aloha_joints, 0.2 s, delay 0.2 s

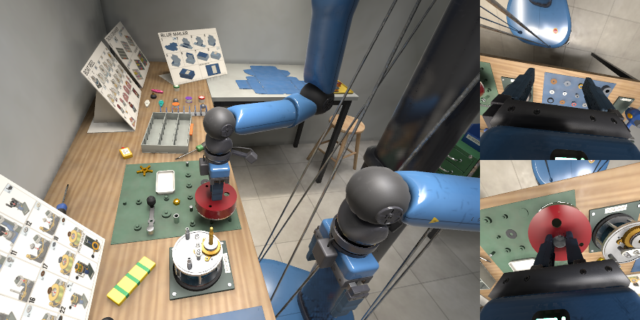R joints -21 -16 111 0 -95 20, 317 -125 115, 0 0 -100, -1 100 0, 25. L joints -10 -47 141 0 -94 10, 159 202 192, 0 0 -100, 0 100 0, 94. Torso joints 845. Base. Camera 407 399 645, -22 -76 -61, -97 21 9
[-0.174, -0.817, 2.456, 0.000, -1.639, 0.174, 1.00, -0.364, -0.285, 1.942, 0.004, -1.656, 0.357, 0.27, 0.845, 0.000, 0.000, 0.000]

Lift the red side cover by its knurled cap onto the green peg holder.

[-0.174, -0.817, 2.456, 0.000, -1.639, 0.174, 1.00, -0.335, -0.312, 1.791, 0.002, -1.477, 0.329, 0.00, 0.845, 0.000, 0.000, 0.000]
